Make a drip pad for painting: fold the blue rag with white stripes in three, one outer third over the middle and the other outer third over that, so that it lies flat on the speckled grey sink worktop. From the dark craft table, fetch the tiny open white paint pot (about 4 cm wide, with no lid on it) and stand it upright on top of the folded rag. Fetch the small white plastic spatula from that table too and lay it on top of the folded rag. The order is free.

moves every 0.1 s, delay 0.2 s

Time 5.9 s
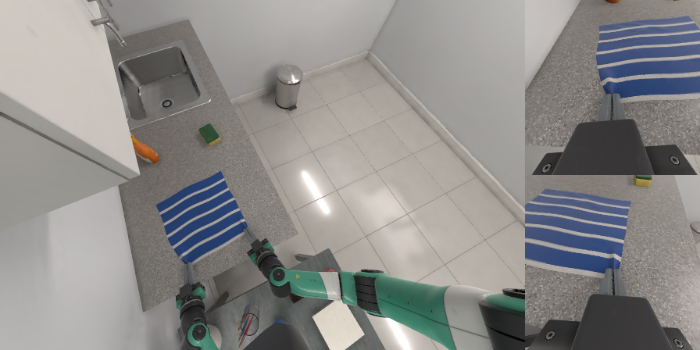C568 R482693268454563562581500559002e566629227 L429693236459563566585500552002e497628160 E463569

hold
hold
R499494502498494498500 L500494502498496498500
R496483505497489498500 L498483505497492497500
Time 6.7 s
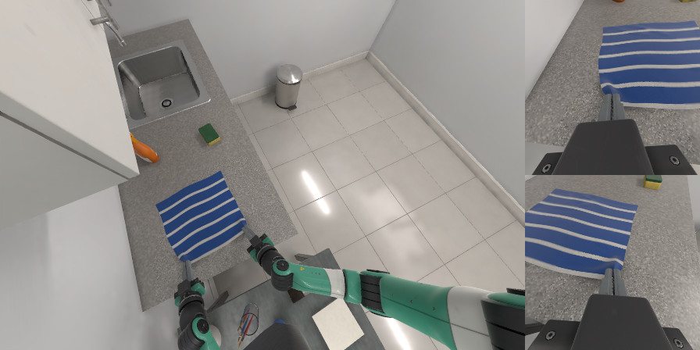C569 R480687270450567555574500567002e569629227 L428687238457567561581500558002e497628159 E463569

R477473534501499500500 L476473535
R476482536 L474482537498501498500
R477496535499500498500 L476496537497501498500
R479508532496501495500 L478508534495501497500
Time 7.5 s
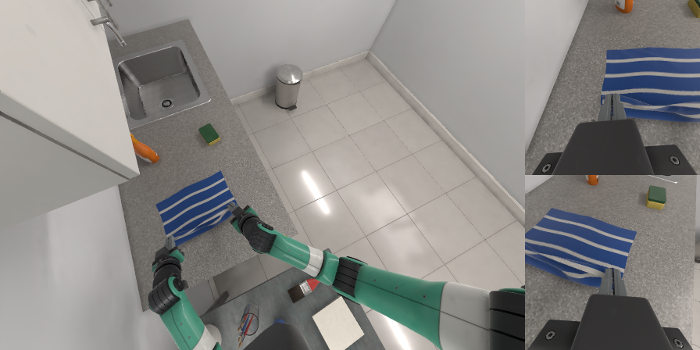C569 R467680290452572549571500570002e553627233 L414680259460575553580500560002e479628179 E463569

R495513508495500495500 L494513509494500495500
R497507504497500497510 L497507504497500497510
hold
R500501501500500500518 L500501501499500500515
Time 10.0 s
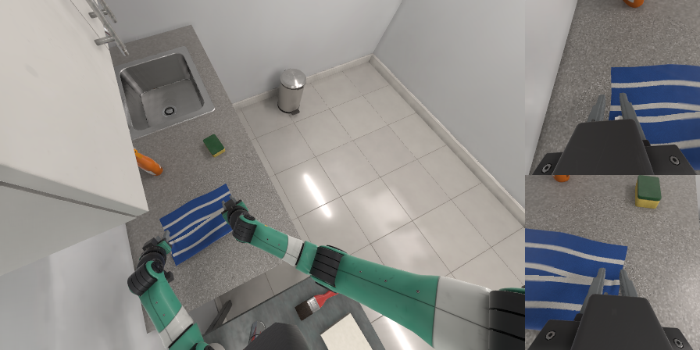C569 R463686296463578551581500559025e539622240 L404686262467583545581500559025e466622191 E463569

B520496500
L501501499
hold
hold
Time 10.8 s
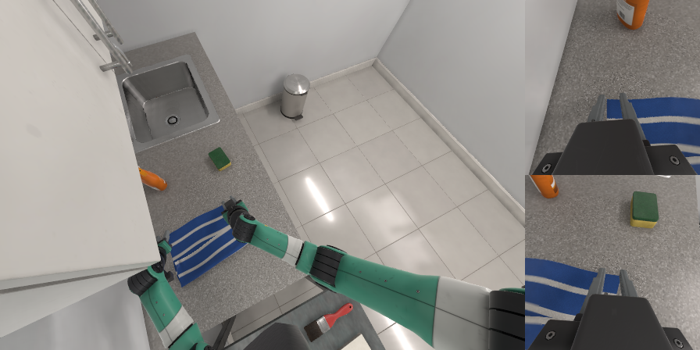C569 R463686296463578551581500559025e539622240 L404686262467583545581500559025e466621191 E463569

R499505502495500496500 L500505501496502497500
R497510504490500493500 L500510503492504495500
R496515505486500490500 L500514504490505493500
R496517505483500488500 L501516504488506492500
R497517504484500488500 L501516503488506492500
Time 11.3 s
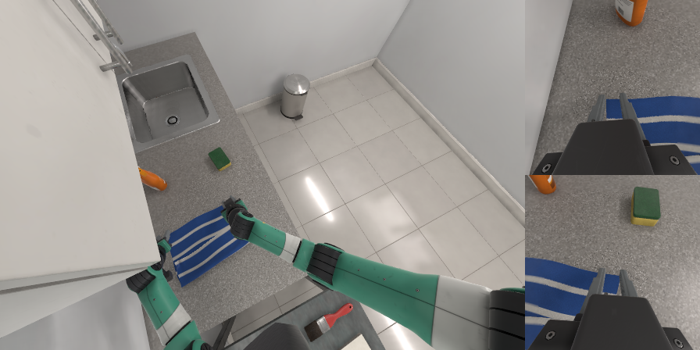C569 R462687296466581547581500559025e536620242 L404687262470585543582500558025e463620193 E463569

R499514503488500492500 L502514502491504494500
R500511501493500495495 L501512501495502496495
R501508499497500498500 L503508500
R499504498499500499488 L503504501499500500488
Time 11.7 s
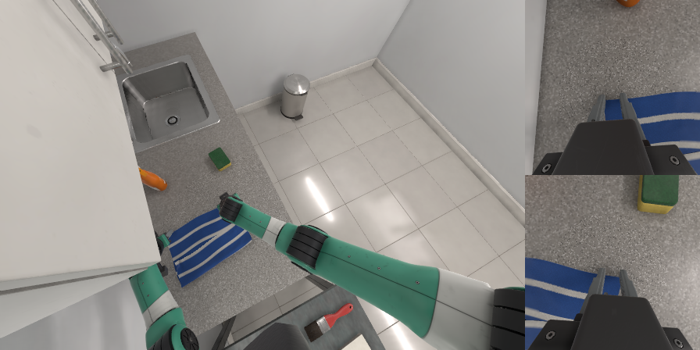C569 R461693298476592532581500559025e523609251 L404693263479592533585500552025e455611202 E463569

R499503496
R500503496500500499495 L505503500500500500495
R499503496500500500500 L506503500
R500503496500500500495 L506503500500500499495
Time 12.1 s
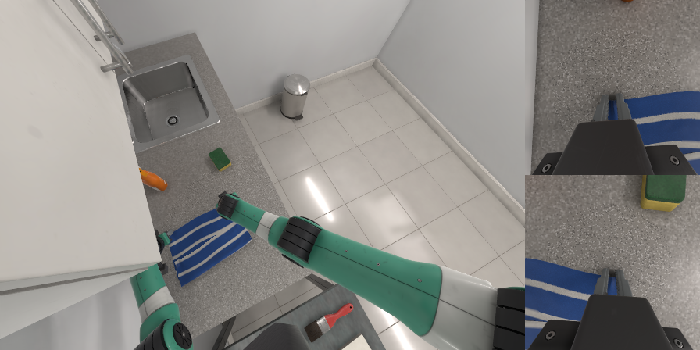C568 R460694298478593530581500559013e519604254 L405694264480593532585500552013e453609205 E463569

R500503495 L506503500
R500503495 L505503500
hold
hold
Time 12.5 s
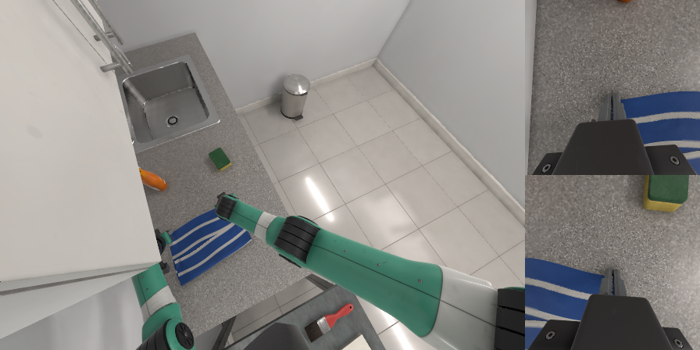C568 R459694297477593530581500559002e517602254 L406694265481593532585500552002e454609204 E463569

hold
hold
hold
hold
hold
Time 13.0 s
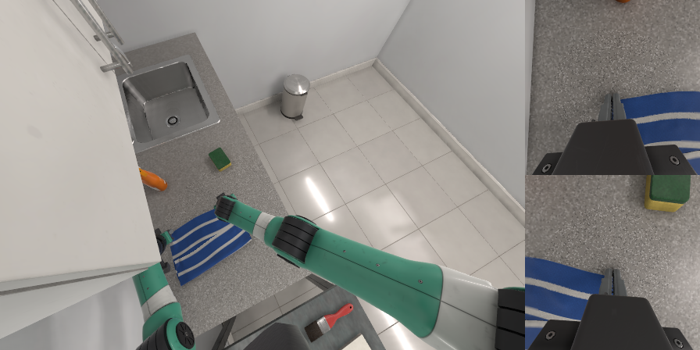C568 R459694296477593530581500559002e516601254 L406694265481593532586500552002e454609205 E463569

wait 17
R502503498502500501500 L503502498502499501500
R503500497505499503500 L503500497504498503500
R504495495509499506500 L504495494508496505500
R506489492512498509500 L505489492512495508500
R507481490515498512500 L506481489514493509500
R508475487517498513500 L508476487515492510500
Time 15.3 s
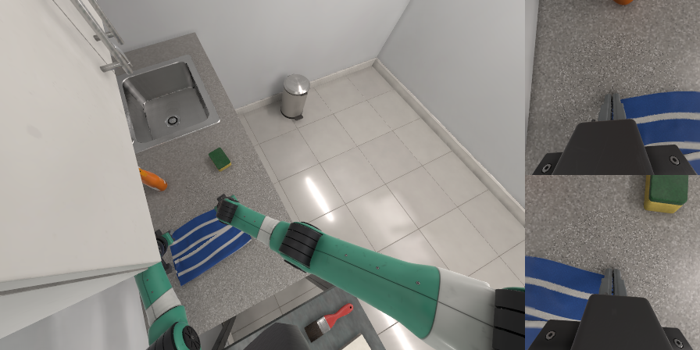C569 R459694296475591534580500560002e522608250 L407694265478591535585500553002e458613201 E463569

R511471483518499514500 L510471482514493510500
R513468479518499513500 L513469478514495511500
R516468476516499513500 L515469474516497512500
R517471474515499512500 L517472472518498513500
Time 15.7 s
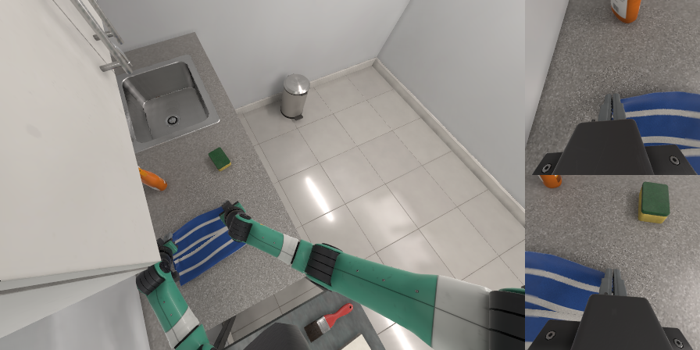C569 R461687292463580548579500561002e538622239 L409687261466582546580500560002e470624188 E463569

R519475470514499511500 L520476467518498514500
R521481466514499511500 L522480463518498514500
R523489463514499511500 L524488461516499513500
R523498463514498511500 L524497461515499512500
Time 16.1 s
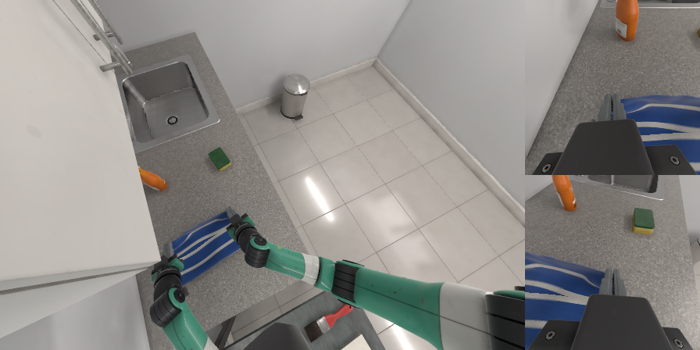C569 R466678284453565560578500562002e553628231 L414678252454567558579500562002e484629172 E463569

R519505468512498510500 L521505466512499510500
R516512473509498508500 L517511471510499508500
R512514479 L513514477508499506500
R510514484 L509514481506498505500
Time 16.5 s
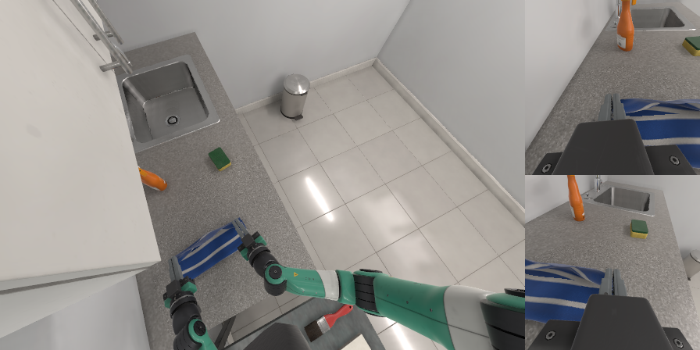C569 R474676272445549568578500563002e566629227 L422676240446550568578500562002e498628158 E463569

R508513487499500499500 L507512484504498504500
R506510491 L505510488503499503500
R503507494 L503506493502499502500
R501503498499500500510 L501502497501499501510
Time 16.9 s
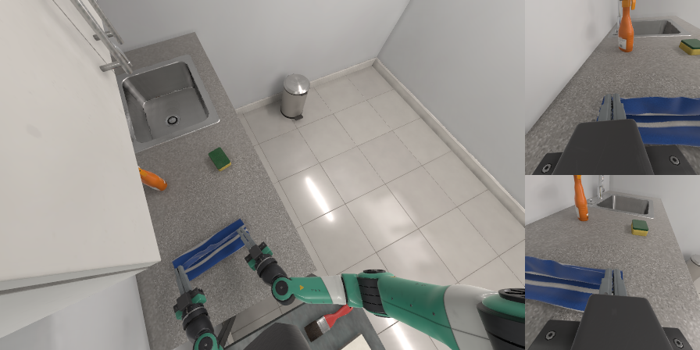C569 R477680266443544569577500564002e569629227 L426680233442541571577500563002e503627154 E463569

R500501500 L500500500
R499500502500500500518 L499500501500500500518
R499500502 L499500502
R499501502500500499500 L499501502499501499500
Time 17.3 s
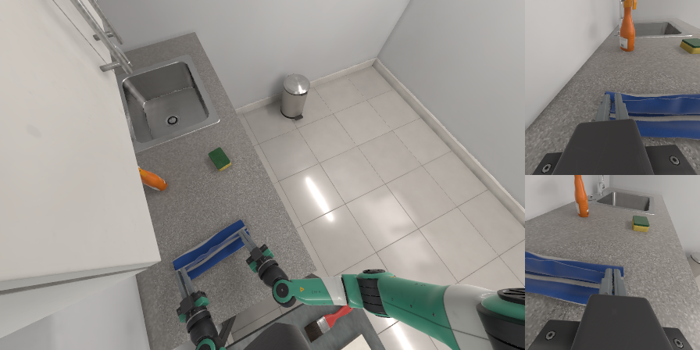C569 R478682265443546569577500564008e569629227 L427682231441539571577500564012e504627154 E463569

R499503501498500499500 L500503502497501498500
R500507500497500498500 L500506501495501496500
R501510499495500496500 L501510500492500493500
R501512497495499495500 L501513497490499492500
